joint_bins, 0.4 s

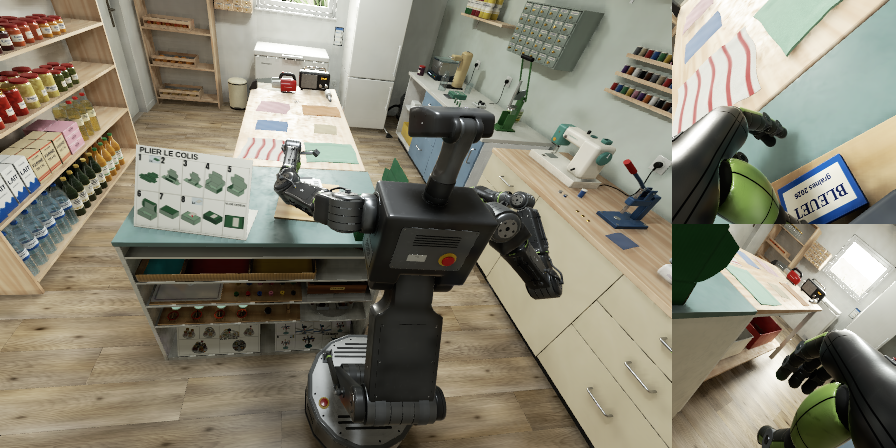R joints -18 47 37 127 83 -64 -21, 392 -342 1013, 36 21 -91, 78 45 42, 47, tips 15 16 125, 21 77 125, 4 78 125, -12 78 121, -28 80 109. L joints 65 33 -45 45 51 -58 3, 691 369 911, -2 0 -100, -100 -1 2, 93, tips 15 7 124, 24 -101 125, 6 -100 125, -10 -40 66, -21 -39 59. Torso joints 443. Base. Camera -618 347 1701, 77 -12 -63, -6 -99 12

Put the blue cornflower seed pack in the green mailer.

128 128 128 128 128 128 128 125 128 128 128 128 128 128 128 128 128 128 128 128 128 128 128 126 126 128 124 128 133 126 246 128 128 128 128 128 128 128 128 128 128 128 128 128 128 128 128 128 128 128
